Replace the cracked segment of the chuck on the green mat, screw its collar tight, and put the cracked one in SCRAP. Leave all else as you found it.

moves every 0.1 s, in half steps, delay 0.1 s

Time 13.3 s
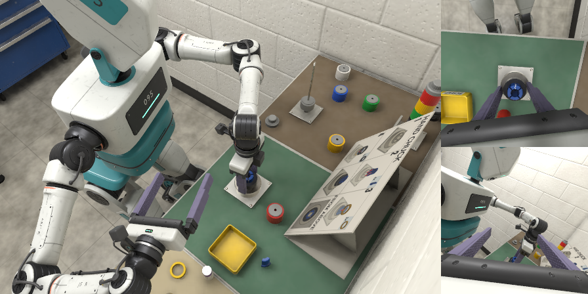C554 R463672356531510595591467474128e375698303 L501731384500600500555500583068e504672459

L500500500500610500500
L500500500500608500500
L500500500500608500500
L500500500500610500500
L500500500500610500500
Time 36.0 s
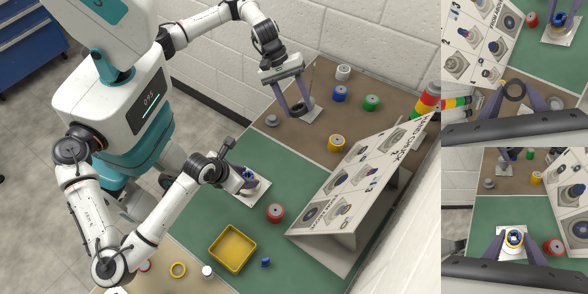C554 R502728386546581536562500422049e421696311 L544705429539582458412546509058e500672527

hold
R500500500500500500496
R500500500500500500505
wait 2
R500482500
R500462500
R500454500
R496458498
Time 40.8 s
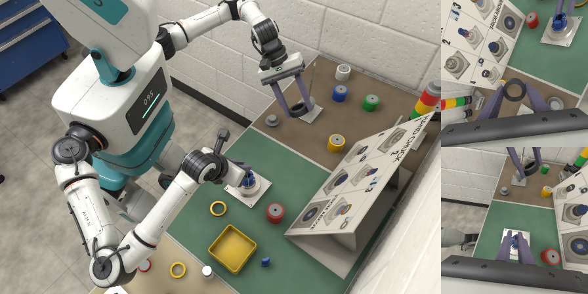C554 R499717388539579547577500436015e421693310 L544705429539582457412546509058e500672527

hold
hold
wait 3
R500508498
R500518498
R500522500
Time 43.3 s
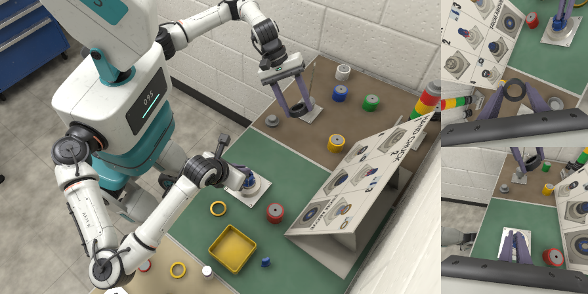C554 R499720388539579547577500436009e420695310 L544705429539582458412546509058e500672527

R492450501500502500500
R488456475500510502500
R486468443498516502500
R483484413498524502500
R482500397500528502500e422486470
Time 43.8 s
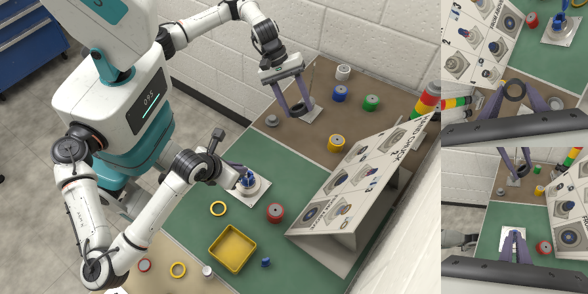C554 R497710380543579543571500429009e418690308 L544705429538582457412546509058e500672527

R484506389500530500500
R484506389498530500500
R484506389500530500500
R486508389500530500500
R486518399500530498500
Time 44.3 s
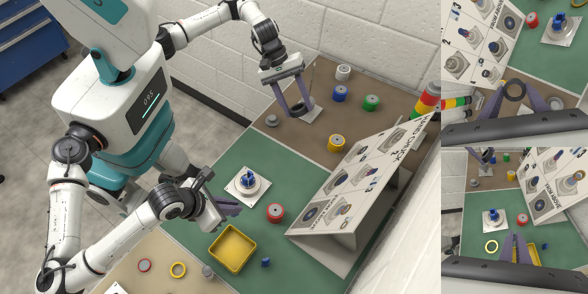C554 R492711349553579529548500412009e395687301 L544705429538582457412546509058e500672527

R488532415500526498500
R492546448500514500500
R497552480500504500500
R500534496
hold
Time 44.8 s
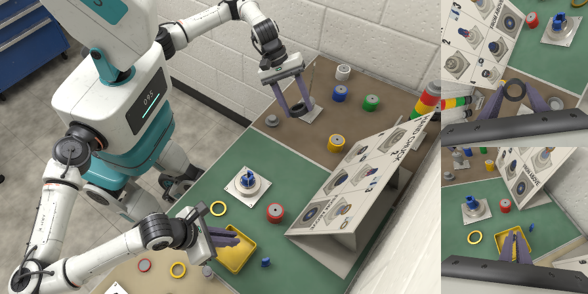C554 R490721334558579522535500406009e381687301 L544706429538582458412546509058e500672527

hold
R500522500
R500542500
R498542500
R498528500500500500517
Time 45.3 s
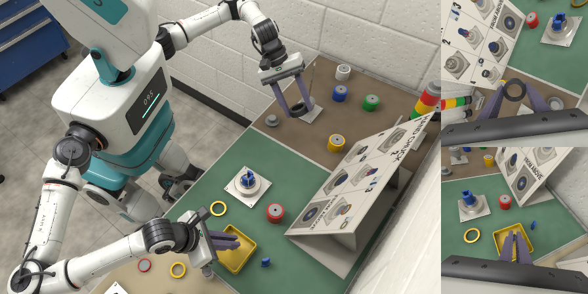C554 R490727334558579521535500406009e380688301 L544705429539582457412546509058e500672527

R500516500
hold
hold
hold
hold
R500472500
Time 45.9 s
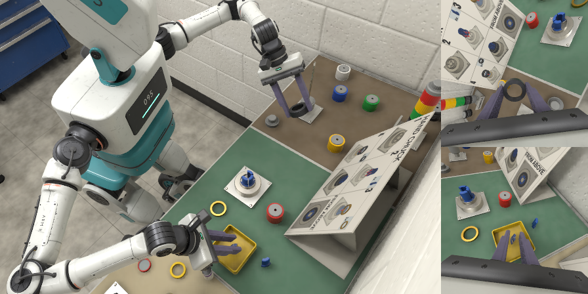C554 R490730334558579521535500406026e379689301 L544705429539582457412546509058e500672527

R500446500
R500434500
R500434500500500500506
R508434497502502502500
R514442495506510506500
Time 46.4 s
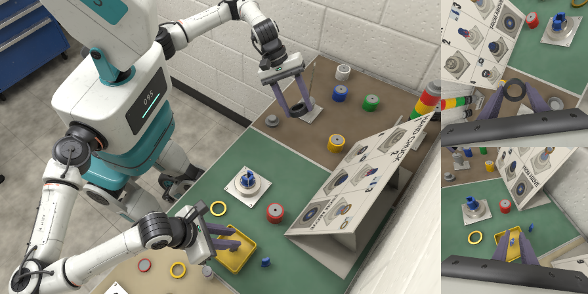C554 R490717334558579521535500406026e382687301 L544705429539582458412546509058e500672527

R514462495519534517500e544488499
R512482493532558528500
R514492493538570531500
R516496493539576533500
R517496491537578533500
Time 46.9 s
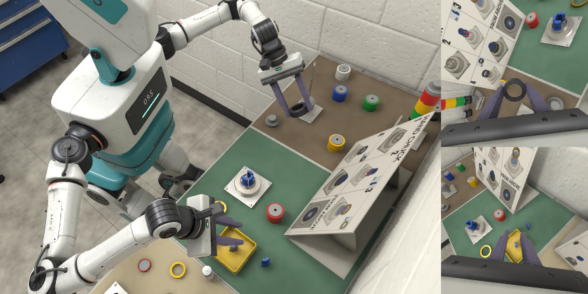C554 R493708333552584519503520402032e395684301 L544705429539582458412546509058e500672527

R519498491532578532500
R519500489528580530500
R519500489526582528500
R519498491524584528500
R519498491522584526500
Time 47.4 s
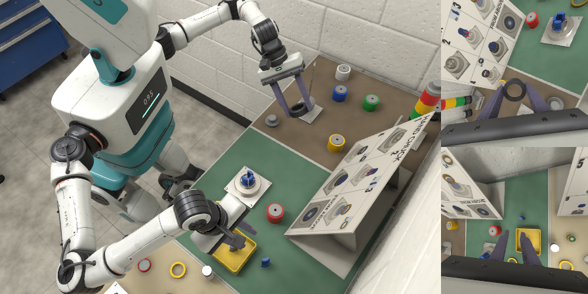C554 R498708330537592514431537438032e411681304 L544705429539582458412546509058e500672527

R519498491520586525500
R517500491516586525500e544474521 Le500502500
R515502491514586525500e538464521
R515502491512588523500e534456522
R515504491508588521500e532460524
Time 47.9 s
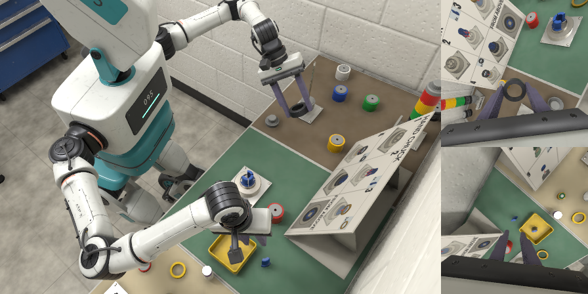C554 R503707327520598508404517524032e424674310 L544706429539582458412546509058e500672527

R514504493503588520500e532462526
R511508491501588520500e536468529
R512510493499586518500e534470532
R514520493499568512500e530478526
R517530491499544508500e528498522
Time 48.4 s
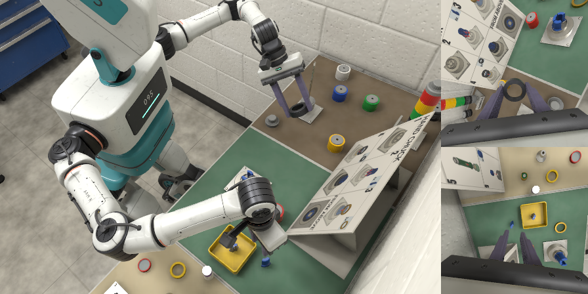C554 R507709325503600501452500588032e433664318 L544706429539582458412546509058e500672527

R516548493498522504500e519520511
R510562497e506530498
R504562498e495528490
R502550498
R502528500
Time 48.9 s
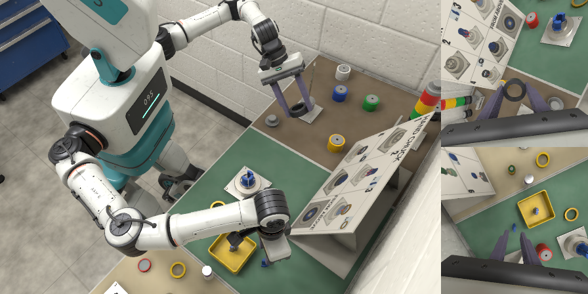C554 R510722324499600500471500596032e437668320 L544705429539582457412546509058e500672527

R500510500
hold
hold
hold
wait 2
R496512500500502500500
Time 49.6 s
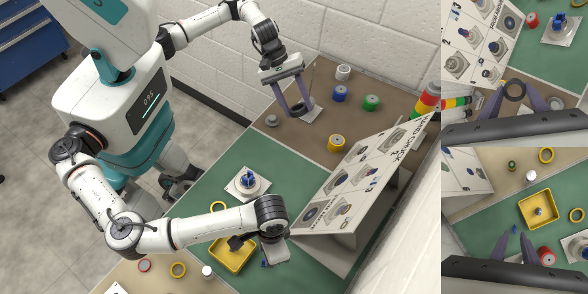C554 R510726324500600500471500596032e436670319 L544705429539582458412546509058e500672527

R492524501
R494528500
R498524500
R500514500
hold
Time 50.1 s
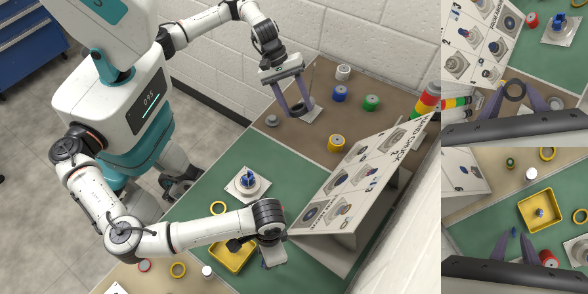C554 R509731324500600500472500596032e435673318 L544705429539582457412546509058e500672527

hold
R500500500500500500494
hold
hold
hold
R500500500500500500494
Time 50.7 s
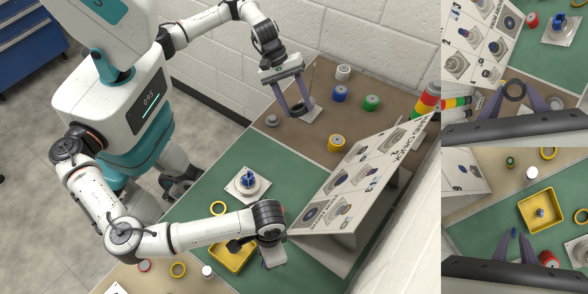C554 R509732324500600500472500596026e435673318 L544705429539582458412546509058e500672527

hold
R500500500500500500494
hold
R498500500500500500495
hold
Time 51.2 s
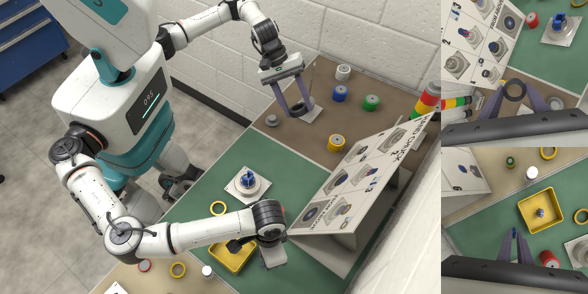C554 R509732324500600500472500596009e435673318 L544705429539582457412546509058e500672527

R500500500500500500497
hold
hold
hold
R500474500
R500448500
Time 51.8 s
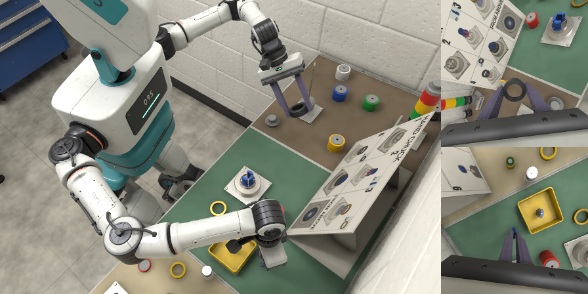C554 R509732324500600500472500596009e435673318 L544705429539582458412546509058e500672527

R500432500
R500432502
R499434508500496500500
R495440518500488500500
R494456529500456500500
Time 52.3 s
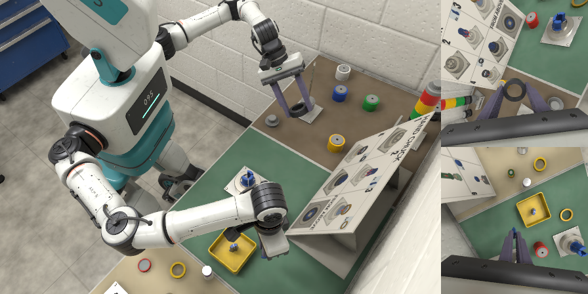C554 R509714325500600500470500595009e436665320 L544705429539582458412546509058e500672527

R493474541500422500500e498478504
R490486551500406500500e496478502
R488492555500402500500e500488502
R488494557500402500500
R488496559500402502500
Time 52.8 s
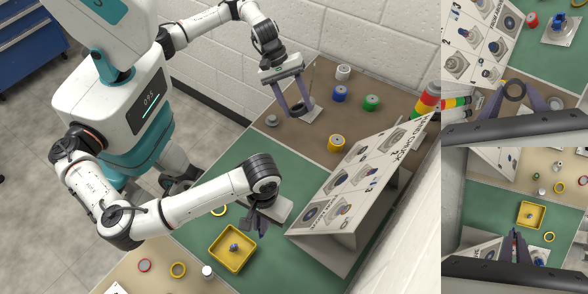C554 R506708337500600500412500548009e436660321 L544705429539582457412546509058e500672527

R486496559500402502500e503484508
R486494559500402500500e503482508
R488492559502402500500e505492508
R488494559502402500500e509494509
R488496559500402500500e507482514
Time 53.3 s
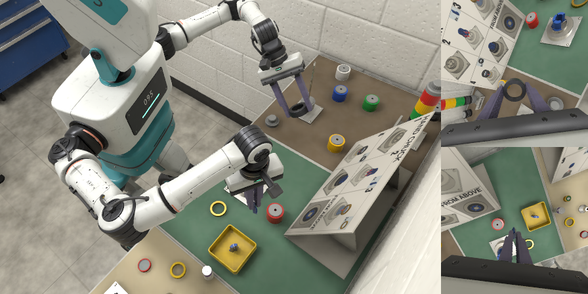C554 R503706354500600500409500458009e437658323 L544705429539582458412546509058e500672527

R486494559500402500500e509484515
R488492559500402500500
R488494559502402502500
R488496559502402502500e514484521
R488494559500402500500e512482521
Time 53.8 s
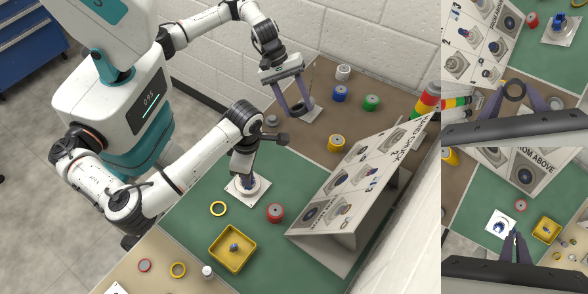C554 R500705370499600500480500402009e440656327 L544705429539582458412546509058e500672527

R486492557500402500500e516494521
R488496557502402500500e520504521
R490502551502404500500e517506519
R491510543500414500500e511494517
R496528528500446500500e507496510
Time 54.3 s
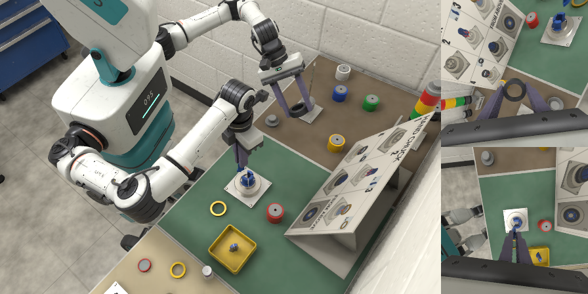C554 R496704385500600500565500424009e444654333 L544706429539582458412546509058e500672527

R501546516500480500500
R502554504
R504550498502500500500
R506540496
R508530493
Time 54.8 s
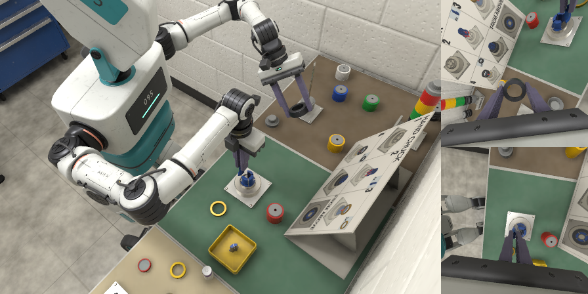C554 R497716388500600500577500436009e446657333 L544705429539582457412546509058e500672527

R506516496
hold
hold
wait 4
R500506500
R502512500
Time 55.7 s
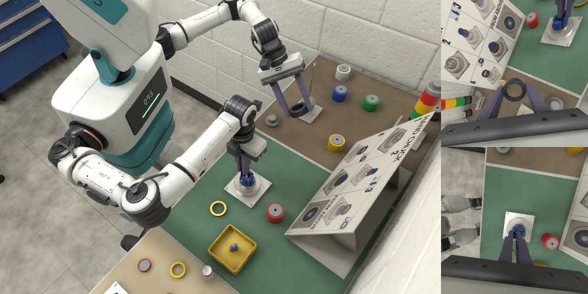C554 R498719387500600500577500436009e446659333 L544705429539582457412546509058e500672527

R502514500
R502510500
R500506500
hold
hold
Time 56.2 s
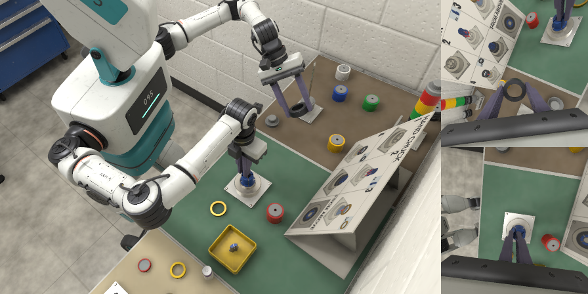C554 R498722387500600500577500436009e446661332 L544705429539582458412546509058e500672527

R500500500500500500506
hold
hold
hold
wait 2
R498480500
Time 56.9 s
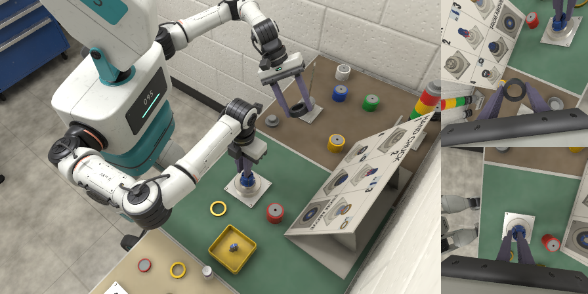C554 R498722387500600500577500436015e446661332 L544705429539582457412546509058e500672527

R498462500500500500540
R491462493506502494540
R481476481511506487540
R470490468518510479540
R461498461524512472532
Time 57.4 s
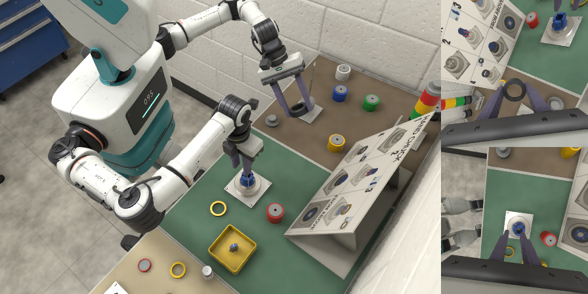C554 R497716386503600503576499435031e442658328 L544706429538582457412546509058e500672527

R457502457528512472500
R457502457528512472500
R459504459528512472500
R461506463528512474500
R466516468524510478500
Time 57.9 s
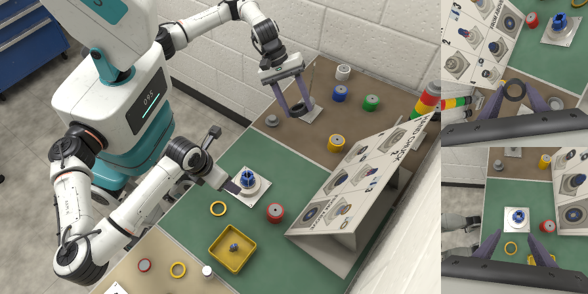C554 R485715374533591526567497425074e410669305 L544705429538582457412546509058e500672527

R474528474519506485500
R483546483512502493500
R489558491
R496556496
R500546498500500500500
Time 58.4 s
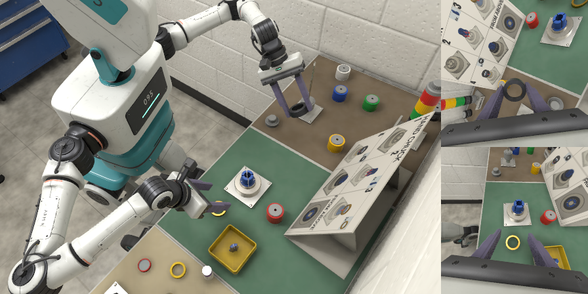C554 R479725368546581537562500422074e387678300 L544705429539582457412546509058e500672527

R500526498
R500508500
hold
hold
hold
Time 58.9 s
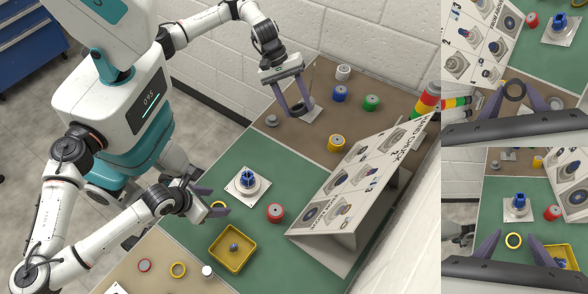C554 R478731368546581537562500422074e386680300 L544705429539582457412546509058e500672527

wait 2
R500516498
R500532498e498504500
R500536500e500502500
R502528500
R500518500
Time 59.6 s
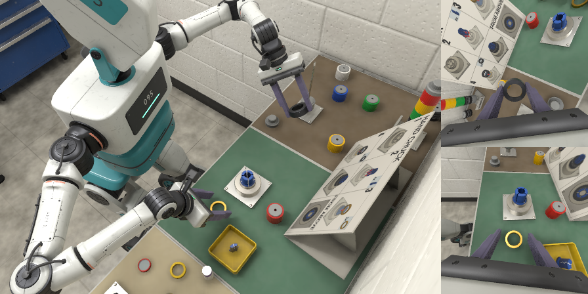C554 R479737368546581537562500422074e386681300 L544706429539582458412546509058e500672527

hold
hold
R500500500500500500496
hold
R500500500500500500496
hold
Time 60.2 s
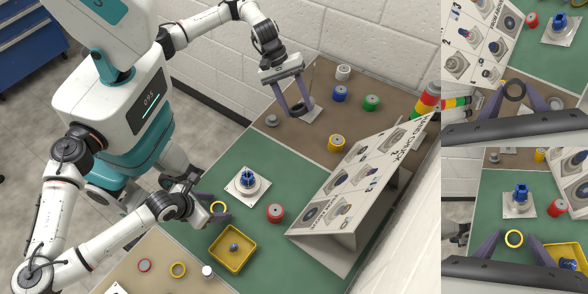C554 R479739368546581537562500422074e386681300 L544705429539582457412546509058e500672527

R500500500500500500496
hold
R500500500500500500496
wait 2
R500500500500500500496
hold
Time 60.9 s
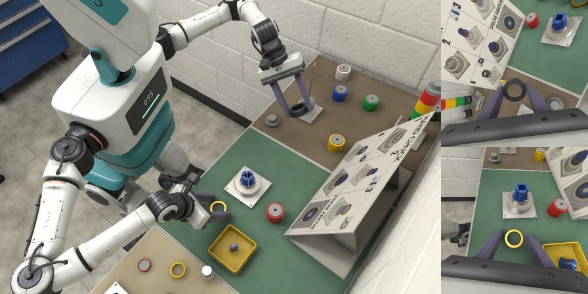C554 R479739368546581537562500422066e386681300 L544705429539582457412546509058e500672527

R500498500500500500496
hold
R500500500500500500496
hold
R500500500500500500496
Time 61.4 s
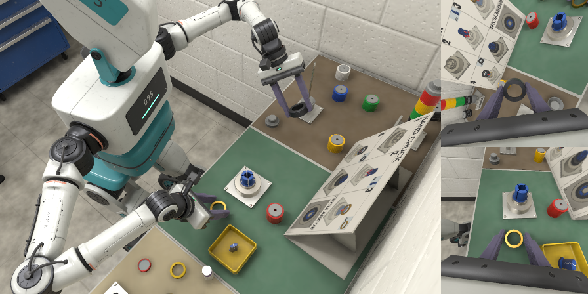C554 R479739368546581537562500422054e386681300 L544705429539582457412546509058e500672527

hold
R500500500500500500496
hold
R500500500500500500496
hold
R500500500500500500496
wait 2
R500474500
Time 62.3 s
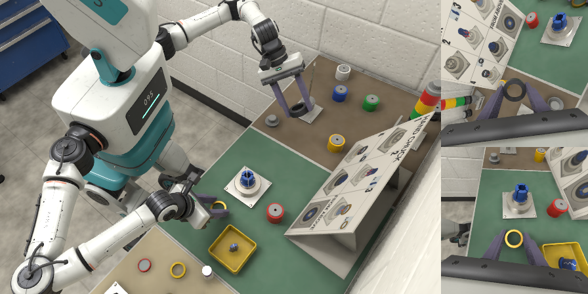C554 R479739368546581537562500422049e386681300 L544705429539582457412546509058e500672527

R500444500500500500505
R502422502
R508414505
R528424522500500500500
R549444538
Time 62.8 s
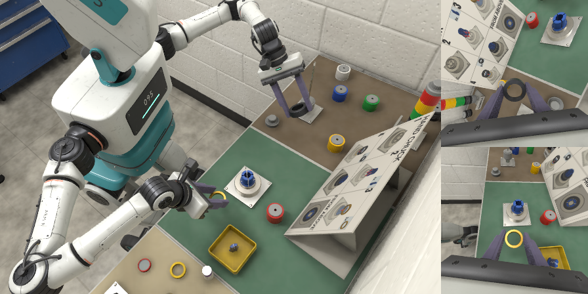C554 R480721368546581537562500422049e388677300 L544705429539582458412546509058e500672527

R564470551
R572488557e596480521
R570498555e588484525
R564500549
R543510533
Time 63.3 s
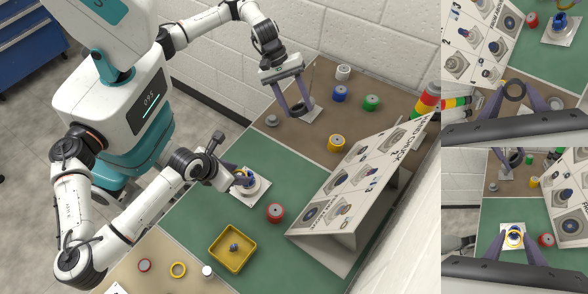C554 R498716383545581537562500422049e412672305 L544705429539582458412546509058e500672527

R521520516
R508514505
R502504502
hold
hold
hold
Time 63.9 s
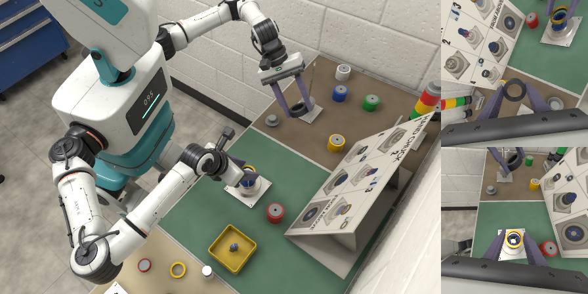C554 R502718386546581537562500422049e419673308 L544705429539582457412546509058e500672527

R500500500
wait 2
R500512498
R500526498
R500532498
R500534500
R500528500
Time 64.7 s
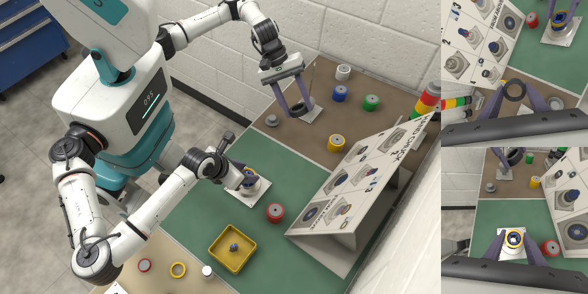C554 R502723386546581537562500422049e419675308 L544705429539582458412546509058e500672527

R500522500
R500510498
hold
hold
hold
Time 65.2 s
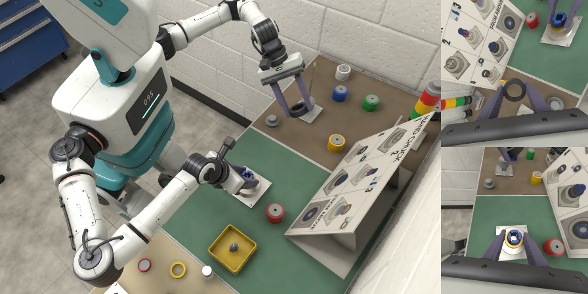C554 R502728386546581537562500422049e419678308 L544705429539582457412546509058e500672527

R500500500500500500516
hold
hold
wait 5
R500472500 L480504479508502503500
R500446500 L459508457515506509500
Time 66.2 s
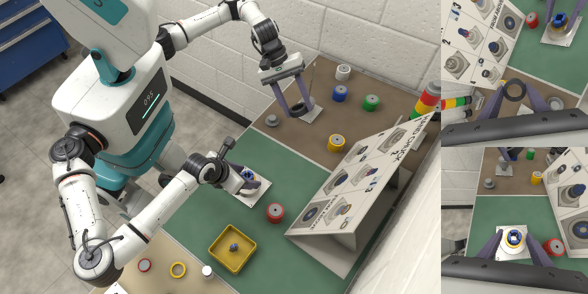C554 R502728386546581537562500422065e419678308 L544705429539582457412546509058e500672527

R497434492 L441510438521508512500e532470419
R493438481498504502500 L430512429523508516500
R482454447494512506500 L426512425525508516500
R470474416491520511500 L426514423523508516500
R462486401489524511500e445482482 L426512423523508516500
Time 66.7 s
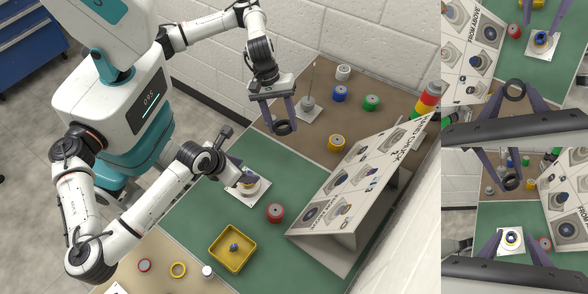C554 R500713380546583533559500419065e416671307 L528709412525593472408532522058e508666504

R460490397489524511500e445482486 L426512425523510518500
R460490395489524511500 L426512425521510518500
R462490395487524511500 L426512427521510518500
R462488395487526509500 L435518437519508517500
R460488395487526509500 L448526450515506513500
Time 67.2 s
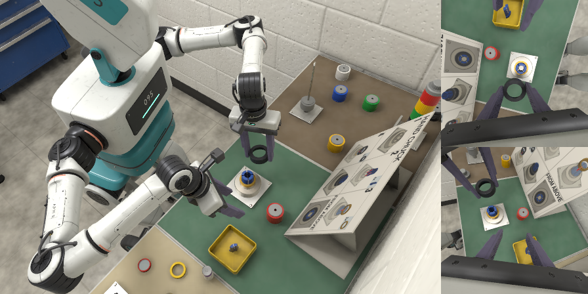C554 R490710352542589514540496408065e401668302 L508712392507600493407509535058e506662470

R460490397487524509500 L470536470507504508500
R465490402486524507500 L489538487
R472492426490518505500 L500526496
R480494451492512505500e482496499
R492496475e492490501
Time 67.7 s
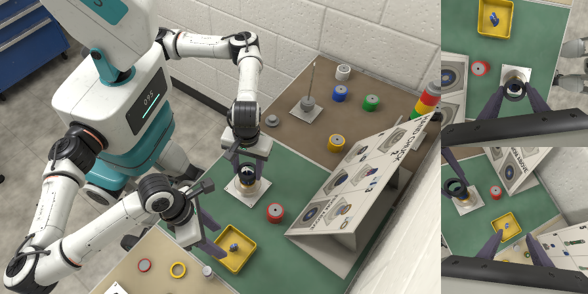C554 R480707326538592496520488403065e389668301 L501720384500600500408500538058e503665459

Re498494500
R500500500500502500500
hold
hold
R500500500
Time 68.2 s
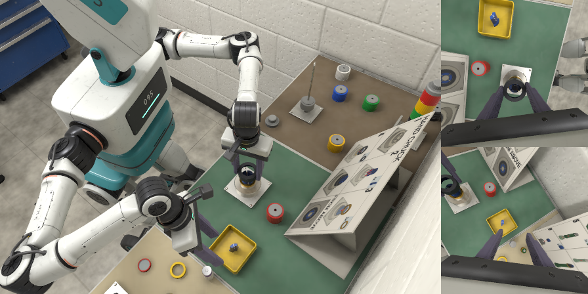C554 R479706323537593493516486402065e388667301 L501721384500600499408500538058e503665459

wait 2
L498514500502500500500
L496528498
L496530498
L498522500
L500518502
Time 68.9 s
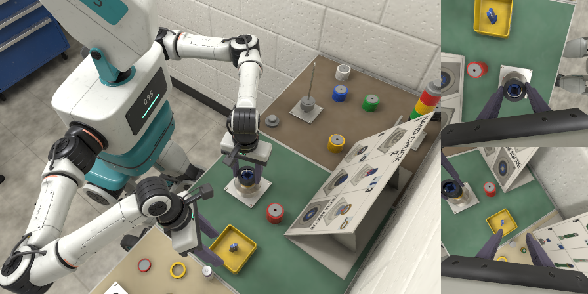C554 R479706323537593493516486402065e388667301 L500726384500600500408500538058e503667458

L500518500
L500518500
L500516500
L500510500
hold
